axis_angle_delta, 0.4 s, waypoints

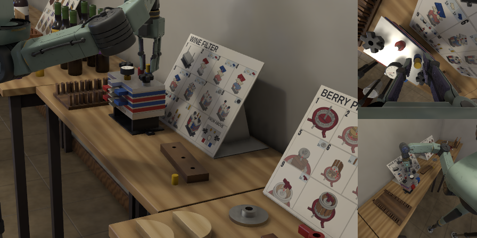R 608 188 198, 0 0 -100, 93 -38 0, 27. Base. Camera 664 -1549 655, 2 94 -34, 100 -1 3

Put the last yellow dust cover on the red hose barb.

position: 0.3 -1.3 3.7; rotation: 0.01 0.03 -1.00 1.0; gripper: 3.4
base: 0.0 0.0 0.0
